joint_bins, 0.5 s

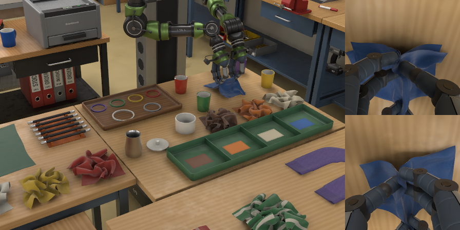R joints -55 -10 103 -33 -69 -119, 332 51 62, 0 5 -100, -100 -1 0, 0, tips 0 -9 145, 12 4 146, -12 4 147. L joints -19 -29 117 -11 -49 -158, 332 145 61, 0 -5 -100, 100 -5 1, 0, tips 0 3 143, 12 -14 144, -12 -9 147. Torso joints 736. Base. Camera 1860 -1159 1003, -73 46 -50, 52 85 1

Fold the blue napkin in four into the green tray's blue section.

129 128 133 128 125 125 0 128 128 128 128 128 128 128 128 128 129 129 133 129 122 127 0 128 128 128 128 128 128 128 129 127 128 128 128 128
